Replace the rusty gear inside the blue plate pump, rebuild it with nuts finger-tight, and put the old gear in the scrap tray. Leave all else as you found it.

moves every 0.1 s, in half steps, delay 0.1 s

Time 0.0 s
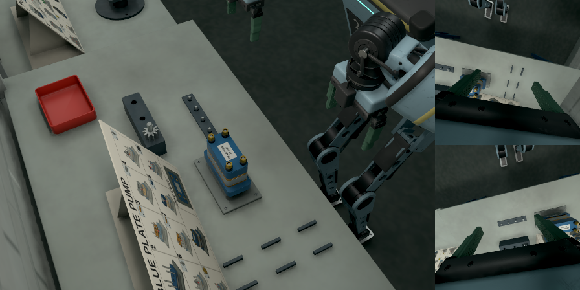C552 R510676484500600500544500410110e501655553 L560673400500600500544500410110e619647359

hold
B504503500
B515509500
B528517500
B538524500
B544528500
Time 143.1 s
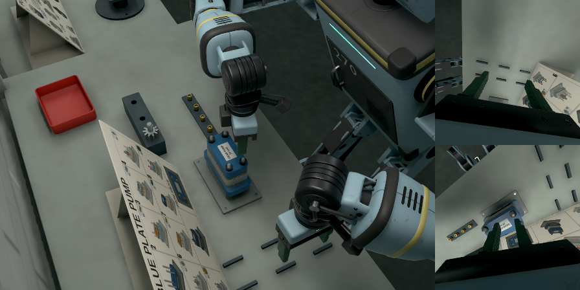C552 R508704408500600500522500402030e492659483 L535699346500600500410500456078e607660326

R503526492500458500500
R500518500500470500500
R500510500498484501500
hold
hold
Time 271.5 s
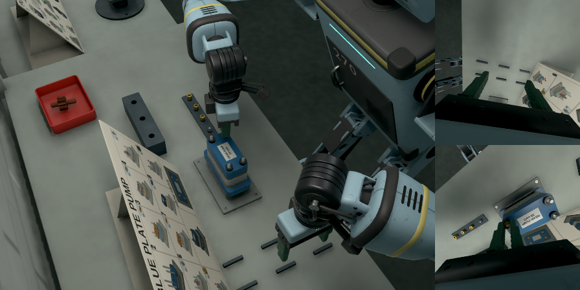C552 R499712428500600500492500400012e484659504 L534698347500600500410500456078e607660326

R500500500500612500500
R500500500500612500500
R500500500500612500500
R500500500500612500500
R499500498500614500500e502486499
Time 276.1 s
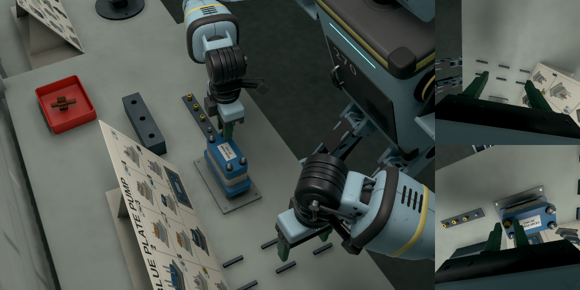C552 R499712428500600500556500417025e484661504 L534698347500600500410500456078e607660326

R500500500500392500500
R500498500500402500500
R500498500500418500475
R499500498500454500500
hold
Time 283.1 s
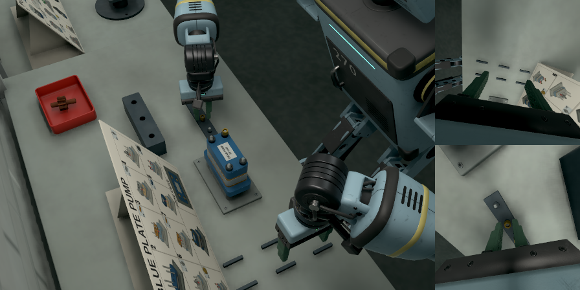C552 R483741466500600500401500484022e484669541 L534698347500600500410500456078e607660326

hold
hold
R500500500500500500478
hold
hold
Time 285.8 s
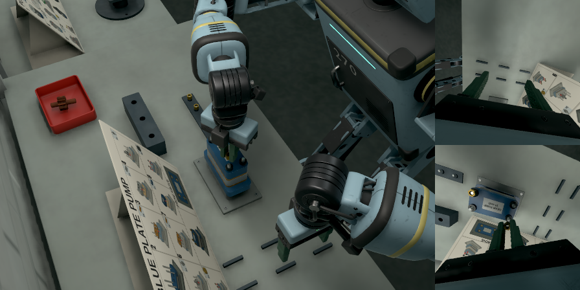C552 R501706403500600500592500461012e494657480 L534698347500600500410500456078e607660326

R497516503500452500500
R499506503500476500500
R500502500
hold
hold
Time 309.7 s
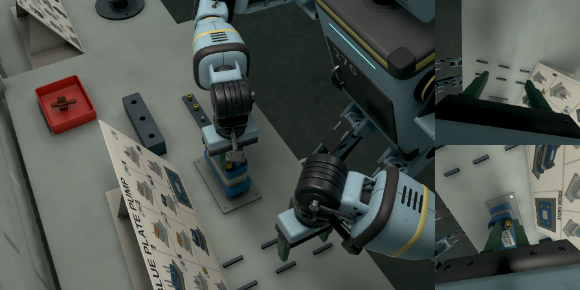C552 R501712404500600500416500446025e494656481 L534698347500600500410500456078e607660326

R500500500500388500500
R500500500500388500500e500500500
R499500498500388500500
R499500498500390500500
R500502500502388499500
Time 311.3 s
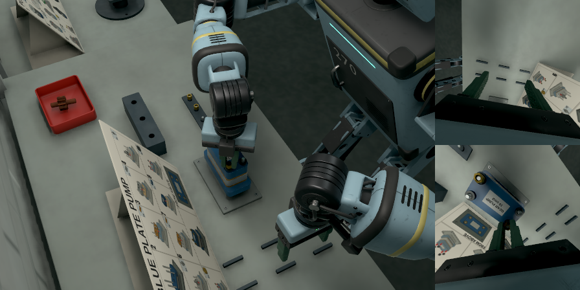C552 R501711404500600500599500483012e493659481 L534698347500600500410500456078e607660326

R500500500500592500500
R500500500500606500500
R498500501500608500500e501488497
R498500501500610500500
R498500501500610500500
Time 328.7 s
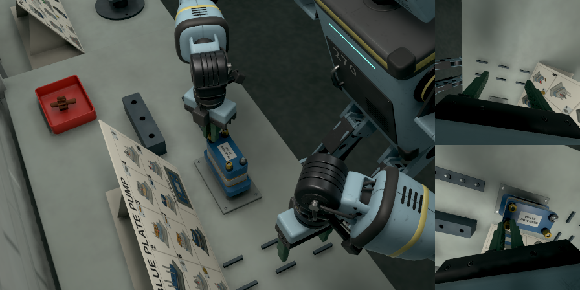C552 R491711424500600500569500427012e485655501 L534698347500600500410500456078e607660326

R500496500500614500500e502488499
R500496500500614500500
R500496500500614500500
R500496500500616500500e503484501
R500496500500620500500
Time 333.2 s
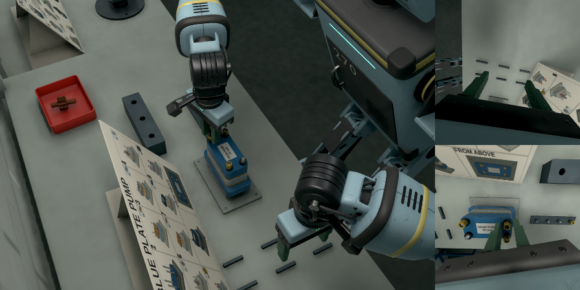C552 R490711424500600500426500567025e487646501 L534698347500600500410500456078e607660326

R500500500500382500500
R498500501500382500500
R500500500500382500500e498508501
R500500500500380500500
R502500499500382500500
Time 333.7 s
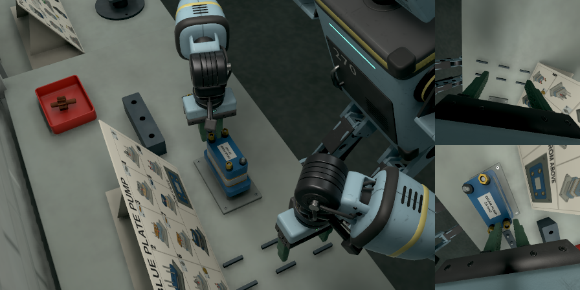C552 R490711424500600500412500452025e486651501 L534698347500600500410500456078e607660326

R500500500500384500500
R500500500500382500500
R500500500500382500500e499504503
R501500502500384500500
R500500500500384500500
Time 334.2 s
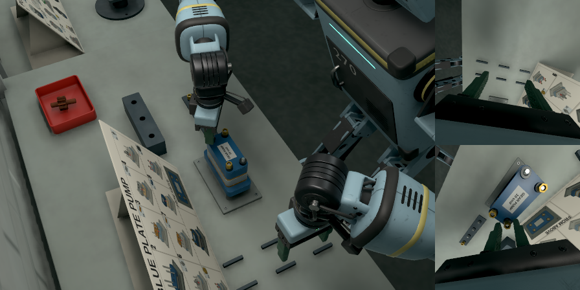C552 R490711424500600500504500400025e486653501 L534698347500600500410500456078e607660326

R500502500502386499500
R500500500500390500500
R502500499500400500500
R502500499500414500475
R500500500500446500500
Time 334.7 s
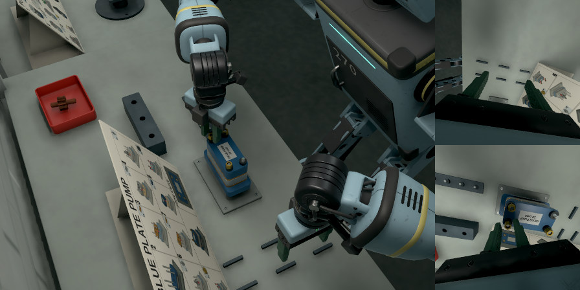C552 R491711424500600500587500450025e485657501 L534698347500600500410500456078e607660326

hold
hold
hold
hold
R500500500500548500500e502488499
R500500500500594500500
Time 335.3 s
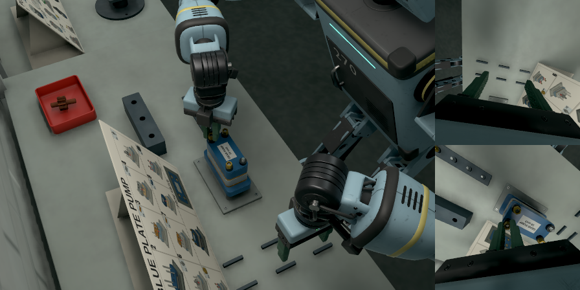C552 R491711424500600500592500461012e485656501 L534698347500600500410500456078e607660326

R500500500500610500500
R500500500500612500500
R500500500500614500500
R500500500500618500500e502486499
R498500501500618500500
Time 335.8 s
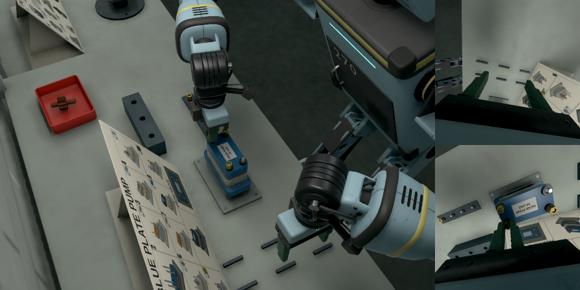C552 R491711424500600500521500402012e485655501 L534698347500600500410500456078e607660326

R498500501500618500500
R498500501500618500500
R500500500500618500500e504482498
R500500500500618500500
R500500500500618500500
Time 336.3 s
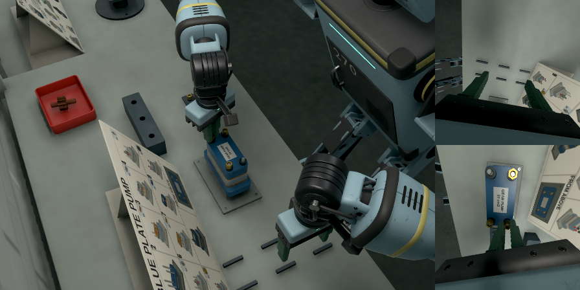C552 R490711424500600500415500447012e486650501 L534698347500600500410500456078e607660326

R500500500500618500500
R500500500500620500500
R500500500500620500500e504482500
R498500501500618500500
R498500501500616500500
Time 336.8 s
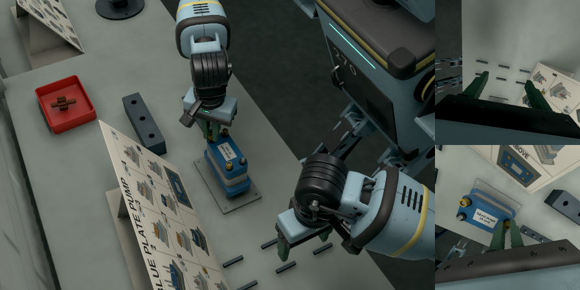C552 R490711424500600500411500545012e487647501 L534698347500600500410500456078e607660326

R498500501500618500500
R500500500500618500500e506480498
R500500500500620500500
R500500500500618500500
R500502500500616500500
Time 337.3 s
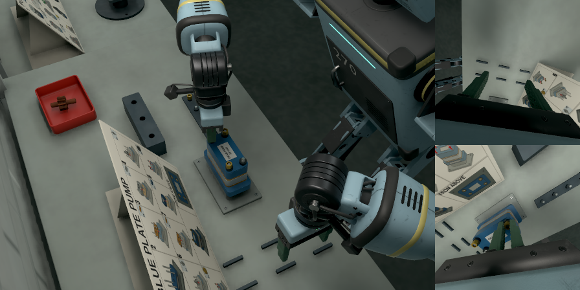C552 R491711424500600500512500599012e489642500 L534698347500600500410500456078e607660326

R500500500500604500500e510478492
R500500500500586500515
R500500500500554500513
R500500500500522500500
hold
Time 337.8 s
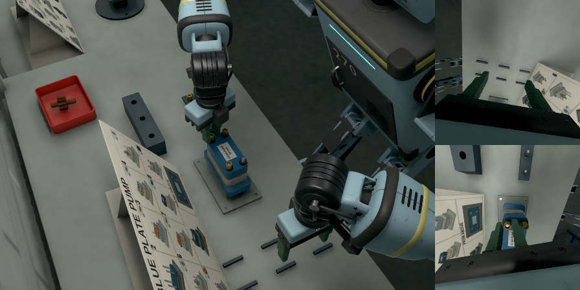C552 R491711424500600500577500564025e490638499 L534698347500600500410500456078e607660326

hold
hold
R499500498500450500500
R500500500500400500500
R500502500500382500500
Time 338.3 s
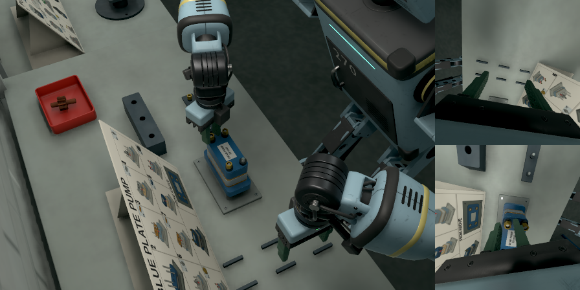C552 R491711424500600500550500587025e489640500 L534698347500600500410500456078e607660326

R500502500500380500500
R500500500500382500500e494514502
R500498500500382500500
R500500500500382500500
R500502500500382500500
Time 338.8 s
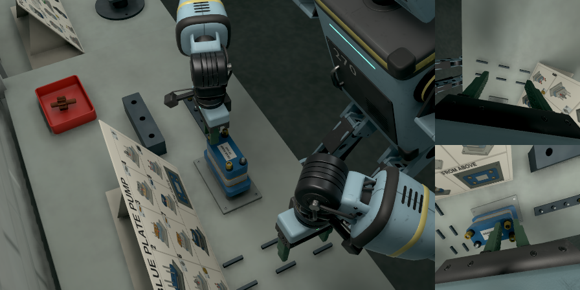C552 R491711424500600500443500582025e487646500 L534698347500600500410500456078e607660326

R500500500500382500500
R500500500500382500500e497510503
R500500500500382500500
R500502500500382500500
R500502500500382500500
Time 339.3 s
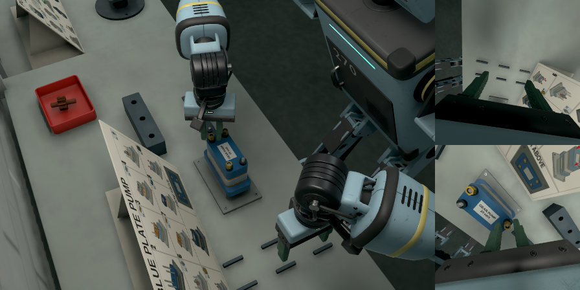C552 R490711424500600500401500484025e486650501 L534698347500600500410500456078e607660326

R500500500500382500500
R502500499500382500500e499506503
R500500500500382500500
R500500500500384500500
R500502500500386500500
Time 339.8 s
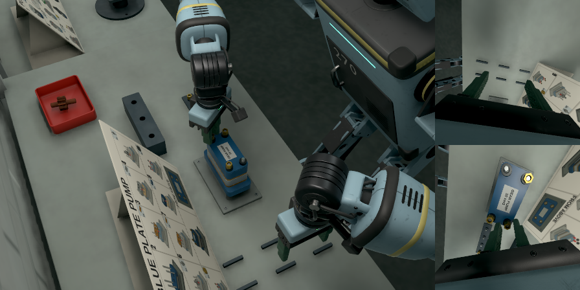C552 R491711424500600500471500404025e486653501 L534698347500600500410500456078e607660326

R500498500500388500500
R500498500500388500500
R500500500500390500500e499504498
R500500500500388500500
R500498500500396500500
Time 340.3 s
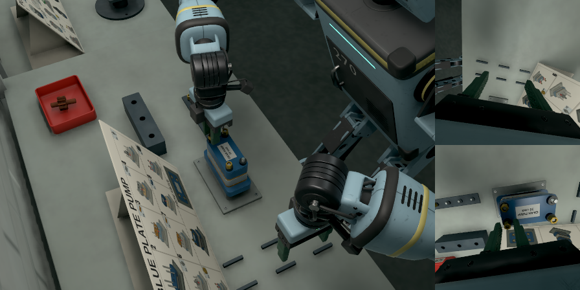C552 R491711424500600500570500428025e485656501 L534698347500600500410500456078e607660326

R500500500500412500475
R500500500500442500500
R500500500500478500500
R500500500
R500500500500500500500
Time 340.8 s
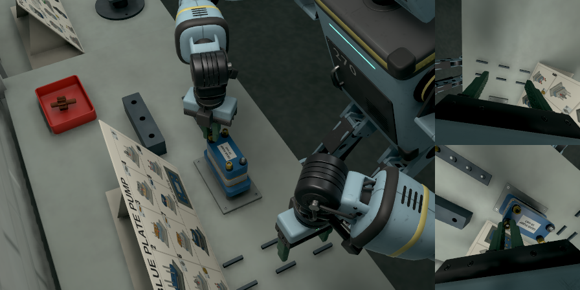C552 R491711424500600500594500465012e485657501 L534698347500600500410500456078e607660326

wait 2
R500500500500548500500
R500500500500596500500e502486499
R500500500500614500500
R500500500500616500500
R500502500500616500500
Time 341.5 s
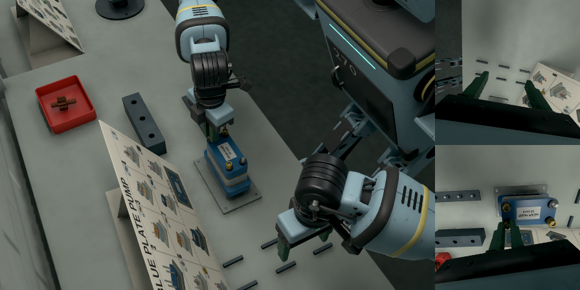C552 R491711424500600500540500409012e485655501 L534698347500600500410500456078e607660326

R500502500500614500500
R500502500500614500500e502490499
R498502501500616500500
R500502500500616500500
R500502500500614500500e503486501
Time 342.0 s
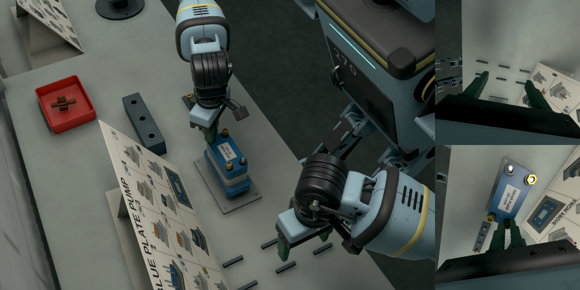C552 R490711424500600500437500422012e486653501 L534698347500600500410500456078e607660326

R500502500500614500500
R500502500500618500500
R500502500500618500500
R500502500500620500500e504484498
R500502500500620500500
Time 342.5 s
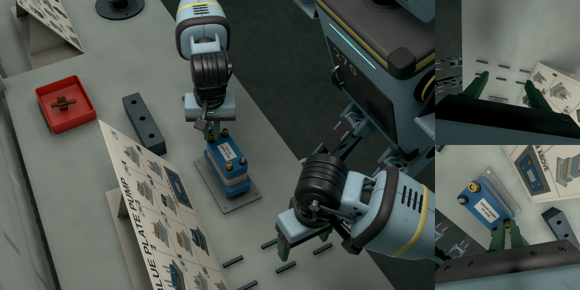C552 R490711424500600500402500521012e487649501 L534698347500600500410500456078e607660326

R500502500500618500500
R500502500500618500500
R500502500500620500500e506480498
R500502500500618500500
R498502501500618500500
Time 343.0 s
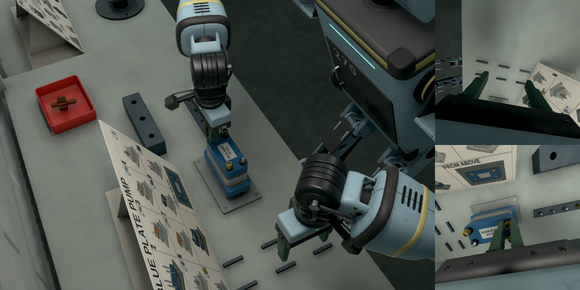C552 R491711424500600500477500597012e488644500 L534698347500600500410500456078e607660326

R499502498500616500500
R499502498500618500500
R499502498500608500500e510478492
R500502500500590500514
R498502501500558500513
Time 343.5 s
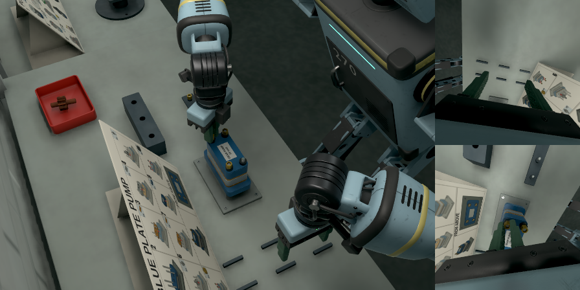C552 R491711424500600500570500571016e490639499 L534698347500600500410500456078e607660326

R498500501500524500500
R499498498
hold
hold
R500500500500452500500
R498500501500406500500
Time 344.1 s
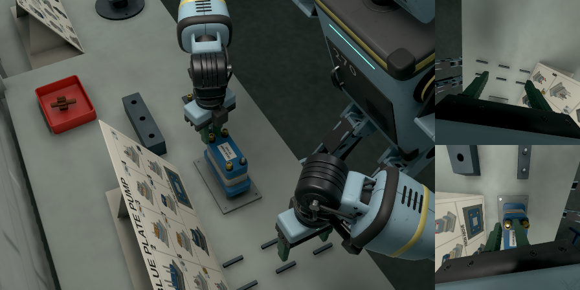C552 R491711424500600500574500567025e490640499 L534698347500600500410500456078e607660326

R499500503500390500500
R500500500500388500500
R502502499500388500500
R500500500500388500500e496512502
R500500500500388500500
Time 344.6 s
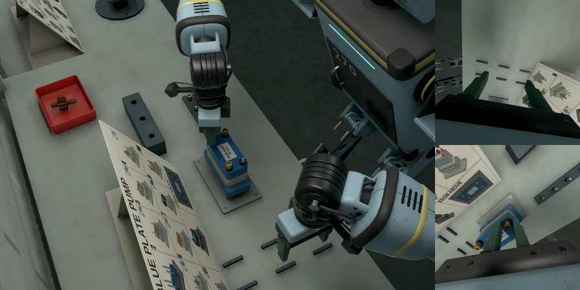C552 R491712424500600500480500598025e488645500 L534698347500600500410500456078e607660326

R500500500500388500500
R500502500500388500500
R500500500498388501500
R500500500500388500500e498508501
R500500500500390500500
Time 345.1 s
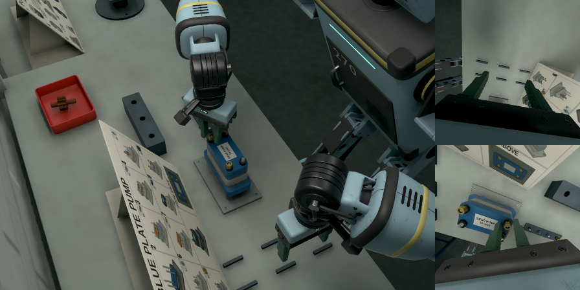C552 R490712424500600500405500530025e487649501 L534698347500600500410500456078e607660326

R501498497500388500500
R500500500500388500500
R498502501500386500500
R500500500500388500500
R500500500500388500500e499504503
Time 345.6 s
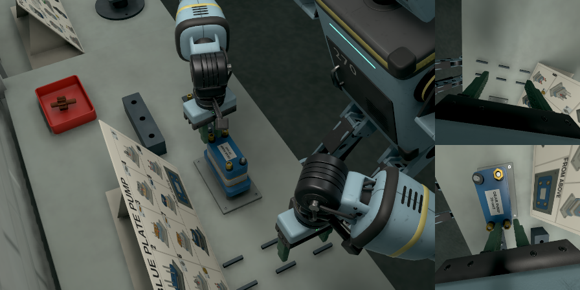C552 R490712424500600500427500431025e486653501 L534698347500600500410500456078e607660326

R500500500500388500500
R500500500500388500500
R500500500500388500500
R500500500500388500500
R500500500500390500500
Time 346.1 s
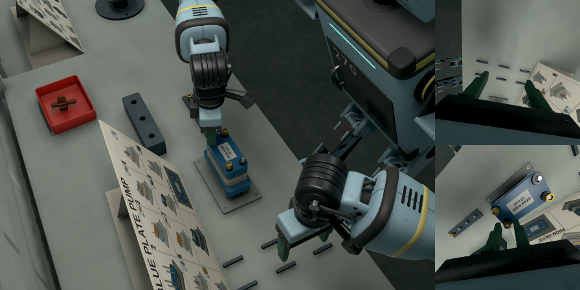C552 R490711424500600500525500403025e485655501 L534698347500600500410500456078e607660326

R500500500500388500500e500502500
R500500500500390500500
R500500500500404500500
R500502500500420500475
R500502500500454500500
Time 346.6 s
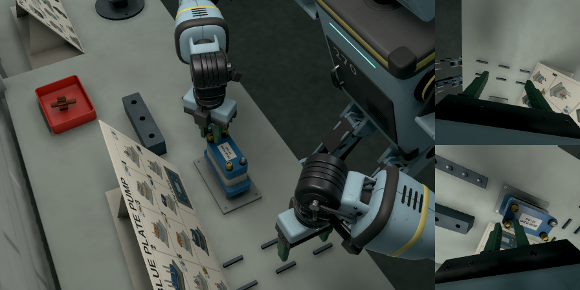C552 R491711424500600500594499467024e485657501 L534698347500600500410500456078e607660326

R500500500500484500500
hold
hold
hold
R498502501501546502500
R501502502501594502500
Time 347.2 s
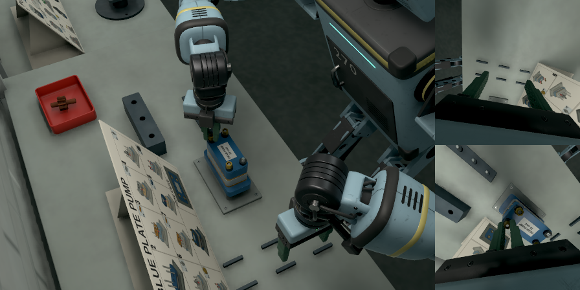C552 R491711424500600500597499476012e485657501 L534698347500600500410500456078e607660326

R500502500500610500500e501490497
R500502500502608499500
R500502500500610500500
R500502500500612500500
R500502500500612500500e502488504
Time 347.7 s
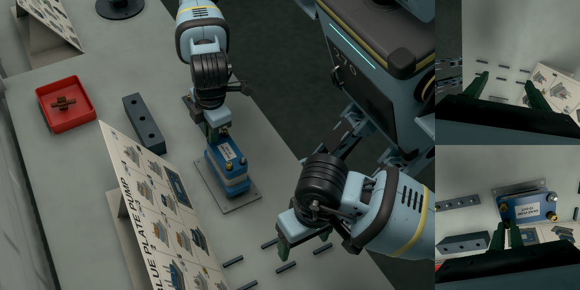C552 R490711424500600500529500404012e485655501 L534698347500600500410500456078e607660326

R500502500500612500500
R500502500500610500500
R500500500500610500500
R500500500500610500500e503484501
R500500500500610500500
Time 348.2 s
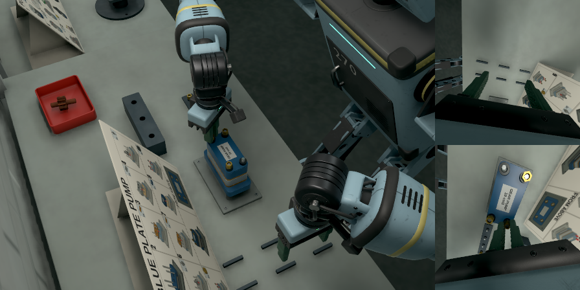C552 R490712424500600500431500427012e486652501 L534698347500600500410500456078e607660326

R500500500500612500500
R500502500500610500500
R499502498500610500500
R499502498500610500500
R499502498500610500500e504482500
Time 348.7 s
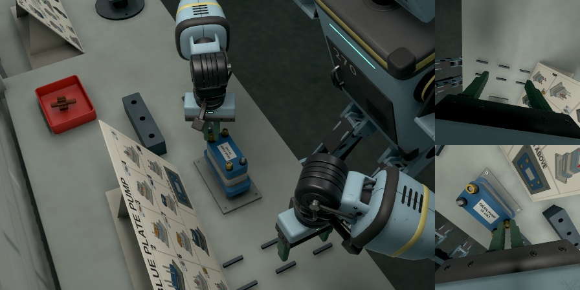C552 R491712424500600500403500524012e486649501 L534698347500600500410500456078e607660326

R499502498500610500500
R497502499501610502500
R497502499501610502500
R497502499500612500500
R497502499500610500500e506480498
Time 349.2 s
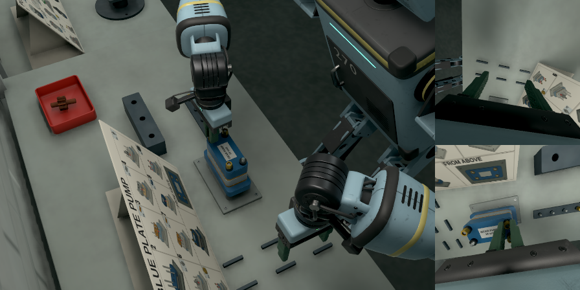C552 R491712424500600500472500596012e488645500 L534698347500600500410500456078e607660326

R498502501500598500500
R498502501501584502500
R498502501501568502500
R498502501500556500500
R498502501500544500500
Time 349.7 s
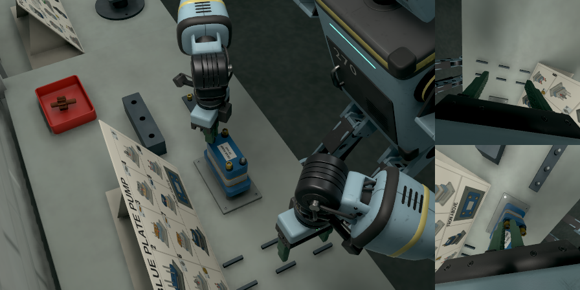C552 R491712424500600500549500587013e489641500 L534698347500600500410500456078e607660326

R500502500500534500500
R500502500500520500500
hold
hold
R500502500500500500514
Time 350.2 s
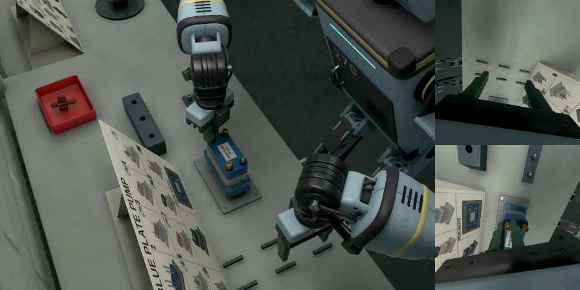C552 R491712424500600500566500575014e489641500 L534698347500600500410500456078e607660326

R500502500500500500510
hold
hold
R502496499
R500484500
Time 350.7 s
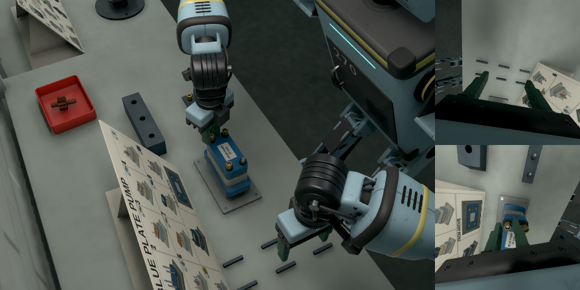C552 R491712424500600500566500575024e489641500 L534698347500600500410500456078e607660326

R497472503500496500500
R493468520500478500500
R488474544500454500503
R478500572500430500500
R471528597500410500495
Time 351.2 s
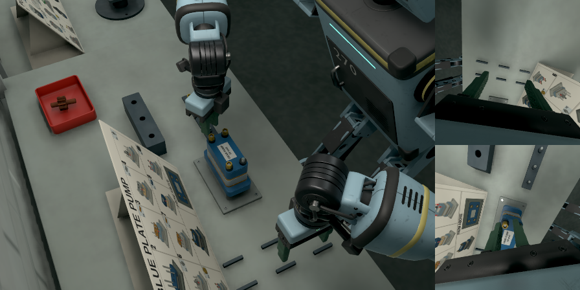C552 R489706431500600500545500589027e487639510 L534698347500600500410500456078e607660326

R471546607502402499500e482534601
R470552610502400499500e490532606
R472554609500400500500e498534605
R471552606500402500500
R469550602500404500500
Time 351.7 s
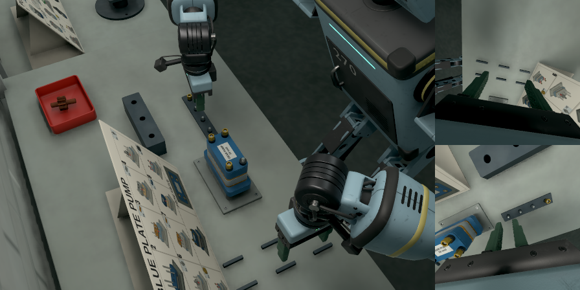C552 R481719460500600500456500590022e485649539 L534698347500600500410500456078e607660326

R471548597500406500500
R474550587500406500500
R477550575503406501500e520524557
R485546552503406501500e514518538
R493538525500406500500e505512513
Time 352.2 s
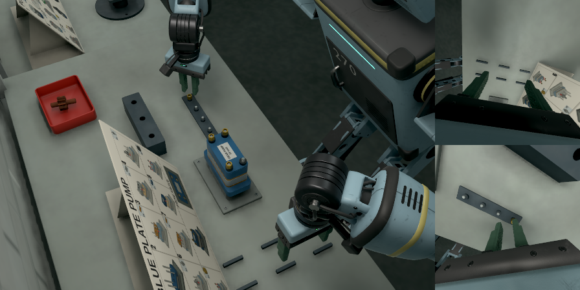C552 R474731483500600500405500530022e490657556 L534698347500600500410500456078e607660326

R499530509500420500500
R497512499500446500500
R500510500500470500500
R500502500500488500500
hold
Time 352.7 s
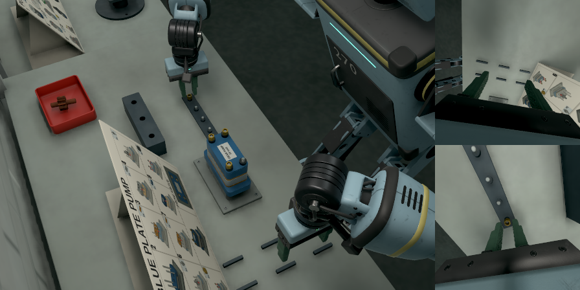C552 R473738486500600500405500468022e490660558 L534698347500600500410500456078e607660326

hold
R501504497
R501508497
R499512498
R500514500
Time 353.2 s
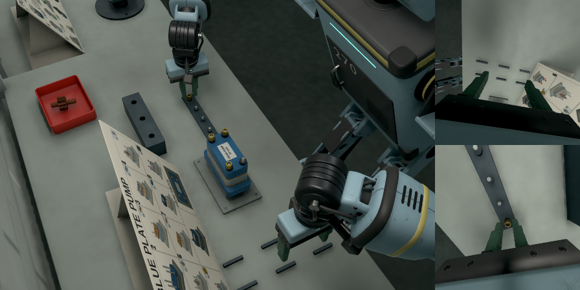C552 R473739486500600500405500468022e490660557 L534698347500600500410500456078e607660326

R500512500
R500508500
hold
hold
R500500500500500500478
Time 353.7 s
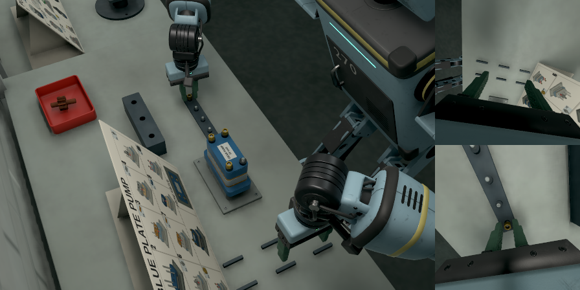C552 R473741486500600500405500468022e490661557 L534698347500600500410500456078e607660326

hold
hold
hold
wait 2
R498488501
R500472500500498500500
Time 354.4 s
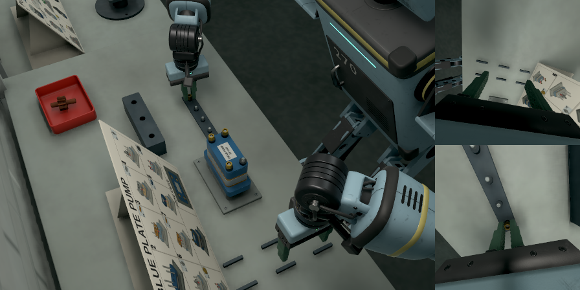C552 R473740486500600500405500468012e490661557 L534698347500600500410500456078e607660326

R502452495500488500500
R508436484500474500500
R522424454500452500500e491460467
R534422425500434500500
R542430409500426500500
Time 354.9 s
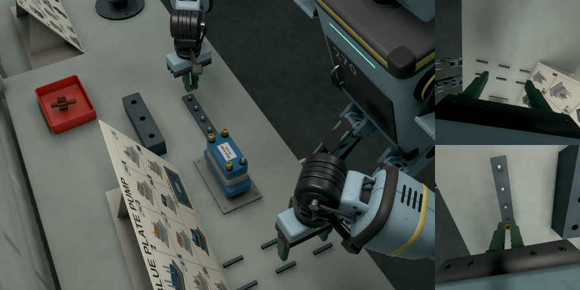C552 R478723476500600500422500437012e488653551 L534698347500600500410500456078e607660326

R545442401500424500500
R547456396500420500500
R549464395500422500500e489476396
R550466392500422500500e496478393
R550464392500422500500e503484393
